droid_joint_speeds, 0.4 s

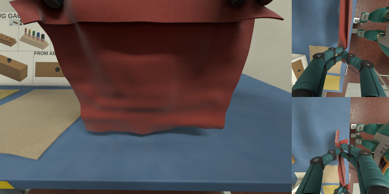R joints 103 56 -57 122 110 -101 -88, 342 -97 1085, 1 0 -100, -100 1 -1, 0, tips 0 -8 146, 12 9 147, -12 7 147. L joints 106 54 -60 120 109 -101 92, 349 87 1082, 2 3 -100, -100 -1 -2, 0, tips 0 11 144, 12 -2 146, -12 -1 146. Torso joints 467. Base. Head 0 29. Camera 198 0 1043, 88 0 -48, 0 -100 0

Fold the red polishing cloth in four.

[0.00, 0.00, 0.00, 0.00, 0.00, 0.00, 0.00, 1.00, 0.000, 0.000, 0.000, 0.000, 0.000, 0.000, 0.000, 0.000, 0.000, 0.00, 0.00, 0.00, 0.00, 0.00, 0.00, 0.00, 1.00, 0.000, 0.000, 0.000, 0.000, 0.000, 0.000, 0.000, 0.000, 0.000, 0.000, 0.000, 0.000, 0.000, 0.00, 0.00]
